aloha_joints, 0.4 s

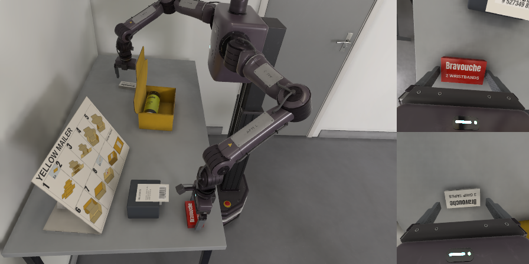R joints 95 32 -125 71 -65 10 49, 560 -291 70, -2 -11 -99, -99 17 0, 110. L joints 91 116 -125 97 -50 -3 -106, 216 592 21, 12 1 -99, 7 -100 -1, 110. Torso joints 774. Base. Camera 341 1112 855, -13 -75 -64, -99 8 11
[1.593, 2.022, -2.176, 1.698, -0.865, -0.051, -1.857, 1.00, 1.649, 0.566, -2.178, 1.233, -1.138, 0.166, 0.862, 1.00, 0.774, 0.000, 0.000, 0.000]

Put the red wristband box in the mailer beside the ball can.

[1.592, 2.021, -2.172, 1.698, -0.870, -0.050, -1.855, 0.91, 1.649, 0.566, -2.178, 1.232, -1.139, 0.166, 0.862, 1.00, 0.774, 0.000, 0.000, 0.000]
